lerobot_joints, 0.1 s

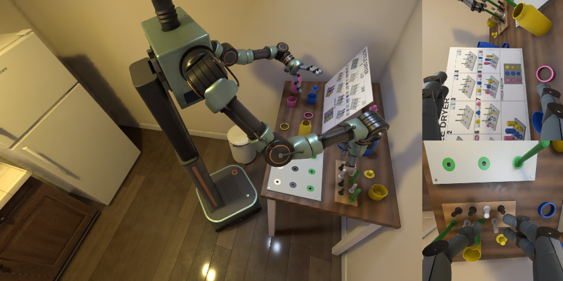R joints 19 34 71 35 -94 -59, 501 -473 158, 1 6 -100, 66 75 5, 29, tips 0 -23 146, 12 23 147, -12 23 147. L joints 40 -7 37 62 -70 -79, 640 -38 215, 16 -88 -44, -35 36 -86, 126, tips 0 75 145, 12 -74 147, -12 -74 147. Torso joints 941. Base. Camera -36 -755 994, 7 63 -77, 90 -37 -23
{"right_j1.pos": 19.4, "right_j2.pos": 33.7, "right_j3.pos": 71.5, "right_j4.pos": 35.3, "right_j5.pos": -93.8, "right_j6.pos": -58.9, "right_grip.pos": 23, "right_thumb_x.pos": 0.0, "right_thumb_y.pos": -23.5, "right_thumb_z.pos": 145.6, "right_index_x.pos": 11.5, "right_index_y.pos": 22.9, "right_index_z.pos": 146.8, "right_middle_x.pos": -11.5, "right_middle_y.pos": 22.9, "right_middle_z.pos": 146.7, "left_j1.pos": 40.3, "left_j2.pos": -6.6, "left_j3.pos": 36.9, "left_j4.pos": 61.6, "left_j5.pos": -70.5, "left_j6.pos": -79.0, "left_grip.pos": 100, "left_thumb_x.pos": 0.0, "left_thumb_y.pos": 75.1, "left_thumb_z.pos": 145.4, "left_index_x.pos": 11.5, "left_index_y.pos": -74.0, "left_index_z.pos": 146.6, "left_middle_x.pos": -11.5, "left_middle_y.pos": -74.1, "left_middle_z.pos": 146.5, "t1.pos": 940.7, "forward.pos": 0.0, "left.pos": 0.0, "turn_left.pos": 0.0}

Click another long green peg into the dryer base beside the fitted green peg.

{"right_j1.pos": 24.4, "right_j2.pos": 34.0, "right_j3.pos": 62.9, "right_j4.pos": 32.4, "right_j5.pos": -91.4, "right_j6.pos": -64.0, "right_grip.pos": 22, "right_thumb_x.pos": 0.0, "right_thumb_y.pos": -23.6, "right_thumb_z.pos": 145.6, "right_index_x.pos": 11.5, "right_index_y.pos": 22.4, "right_index_z.pos": 146.9, "right_middle_x.pos": -11.5, "right_middle_y.pos": 22.0, "right_middle_z.pos": 146.8, "left_j1.pos": 40.4, "left_j2.pos": -6.6, "left_j3.pos": 36.8, "left_j4.pos": 61.7, "left_j5.pos": -70.5, "left_j6.pos": -79.1, "left_grip.pos": 100, "left_thumb_x.pos": 0.0, "left_thumb_y.pos": 75.2, "left_thumb_z.pos": 145.4, "left_index_x.pos": 11.5, "left_index_y.pos": -73.9, "left_index_z.pos": 146.6, "left_middle_x.pos": -11.5, "left_middle_y.pos": -74.1, "left_middle_z.pos": 146.5, "t1.pos": 940.7, "forward.pos": 0.0, "left.pos": 0.0, "turn_left.pos": 0.0}
